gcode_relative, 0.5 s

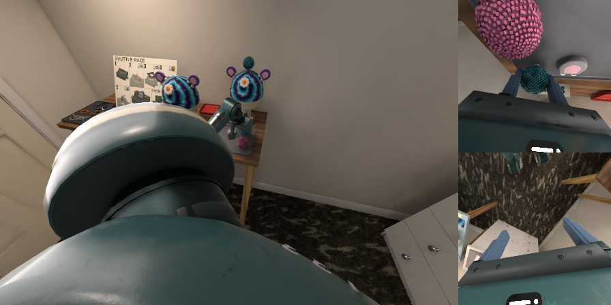R 417 0 1269, 0 0 -100, 0 100 0, 110. L 435 570 892, 53 26 -81, -43 90 0, 48. Base. Head 61 44. Camera 69 72 1336, 35 62 -70, 87 -49 0

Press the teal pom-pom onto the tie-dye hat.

T2 G91 G1 X-12.1 Y21.4 Z64.6 A0.1 B-0.1 C0.6 S38.7
